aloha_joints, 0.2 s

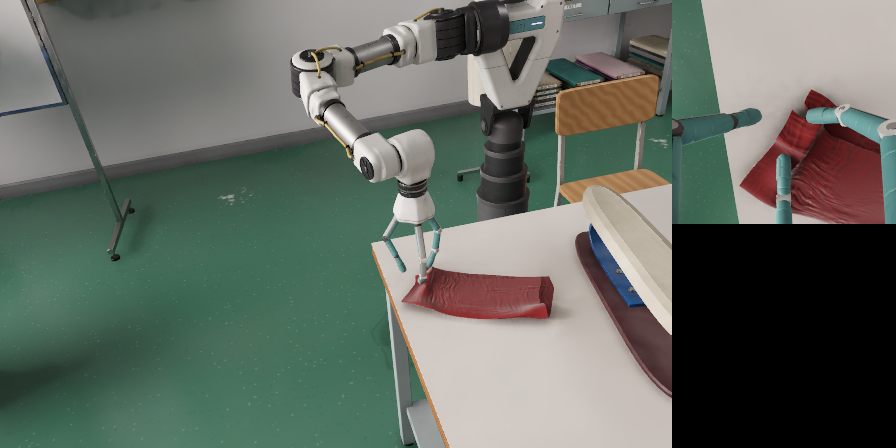R joints 100 74 -108 92 -90 76 142, 506 -426 28, 0 0 -100, 54 84 0, 51, tips 0 -32 199, 28 16 199, -28 16 199. Torso joints 282. Base. Camera 1452 -664 787, -84 7 -53, 16 98 -13
[1.741, 1.283, -1.891, 1.611, -1.565, 1.323, 2.470, 0.29, 0.000, -0.032, 0.199, 0.028, 0.016, 0.199, -0.028, 0.016, 0.199, 0.282, 0.000, 0.000, 0.000]

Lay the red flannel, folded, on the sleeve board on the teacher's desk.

[1.752, 1.288, -1.884, 1.616, -1.563, 1.339, 2.470, 0.29, 0.000, -0.032, 0.199, 0.028, 0.016, 0.199, -0.027, 0.016, 0.199, 0.282, 0.000, 0.000, 0.000]
